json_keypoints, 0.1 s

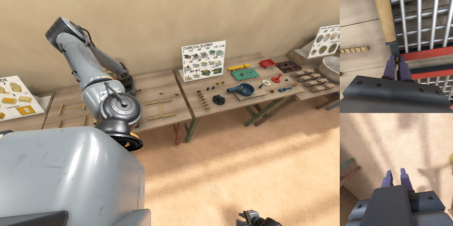R 554 -130 771, 0 -1 -100, 0 -100 1, 24. L -82 677 885, 0 0 -100, -98 18 0, 13. Base. Head 85 58. Camera 166 69 1606, 5 53 -85, 100 -9 0
{"right": {"points": [553.9, -129.3, 890.7, 554.2, -108.0, 770.6, 554.3, -151.9, 770.9]}, "left": {"points": [-82.3, 676.8, 1005.0, -98.4, 679.5, 884.9, -65.6, 673.6, 885.0]}, "base": [0.0, 0.0, 0.000], "head": [1.482, 1.011]}

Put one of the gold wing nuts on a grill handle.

{"left": {"points": [-83.3, 676.9, 1003.9, -92.9, 678.5, 883.9, -73.1, 674.9, 884.0]}, "base": [0.1, 0.0, 0.000]}
